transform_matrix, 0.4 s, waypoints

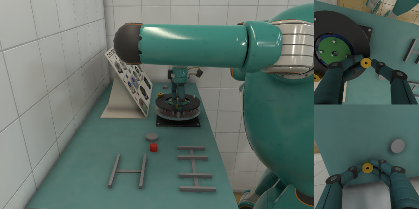R 544 -391 19, 4 2 -100, 93 37 4, 16, tips 0 -17 144, 12 16 146, -12 17 146. L 360 48 91, 0 0 -100, -56 83 0, 15, tips 0 17 145, 12 -16 146, -12 -15 145. Base. Camera 41 829 452, 43 -81 -39, -89 -46 0
right matrix: -0.374 0.927 0.041 0.544 0.928 0.373 0.017 -0.391 0.000 0.045 -0.999 0.019; gripper: 0.016; thumb: 0.000 -0.017 0.144; index: 0.012 0.016 0.146; middle: -0.012 0.017 0.146
left matrix: -0.831 -0.556 0.001 0.360 -0.556 0.831 0.003 0.048 -0.003 0.002 -1.000 0.091; gripper: 0.015; thumb: 0.000 0.017 0.145; index: 0.012 -0.016 0.146; middle: -0.012 -0.015 0.145
base: 0.000 0.000 0.000

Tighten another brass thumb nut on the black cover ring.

right matrix: -0.374 0.927 0.041 0.545 0.928 0.373 0.017 -0.391 0.000 0.045 -0.999 0.019; gripper: 0.001; thumb: 0.000 -0.005 0.140; index: 0.012 0.007 0.143; middle: -0.012 0.005 0.142
left matrix: -0.985 -0.173 -0.003 0.361 -0.173 0.985 0.002 0.048 0.003 0.002 -1.000 0.091; gripper: 0.001; thumb: 0.000 0.006 0.140; index: 0.012 -0.007 0.143; middle: -0.012 -0.007 0.143
